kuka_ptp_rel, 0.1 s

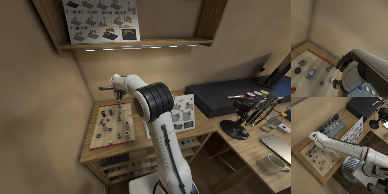R joints -16 25 87 -32 40 27, 753 177 983, 1 3 -100, 99 -11 0, 43, tips 22 34 177, 34 98 178, 9 98 177, -14 57 94, -30 55 85. Torso joints 465. Base. Camera 26 134 1545, 77 -21 -61, -27 -96 0

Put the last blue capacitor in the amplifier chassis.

PTP_REL {A1 0.25, A2 0.11, A3 -0.05, A4 3.94, A5 -1.09, A6 -5.67}
GRIP(42.6)
